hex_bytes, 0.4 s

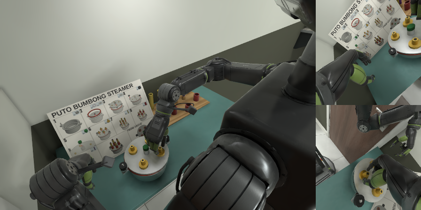R -21 524 388, 0 100 0, -54 0 -84, 15, tips 15 26 125, 15 68 126, 6 43 74, -10 41 66, -21 39 59. L -246 498 260, 0 100 0, 35 0 -94, 41, tips 15 -19 124, 23 -75 125, 6 -75 125, -10 -40 66, -22 -39 60. Base. Camera 1470, -4 62 78, 100 6 0

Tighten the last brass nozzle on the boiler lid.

800800800800800800FCF80288780180378B802800800800800800800800800800800800800800800800933800800800800800800800800800800800800800800800800800800
